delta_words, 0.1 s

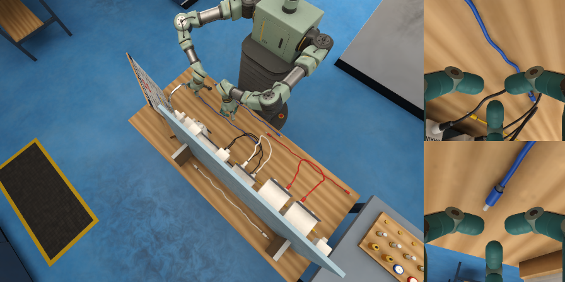R -182 1240 802, -24 95 18, -76 -7 -65, 24, tips 0 -20 133, 17 10 133, -17 10 133. L 58 1195 573, 17 95 -25, 69 7 72, 24, tips 0 20 132, 17 -10 132, -18 -9 133. Base. Camera 1301, -5 94 33, 100 5 0

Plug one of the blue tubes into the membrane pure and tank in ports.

R down 7 open 1t500500500i500500500m500500500 L right 0 tipaway 0 close 1t500500500i500500500m500500500 B500500500
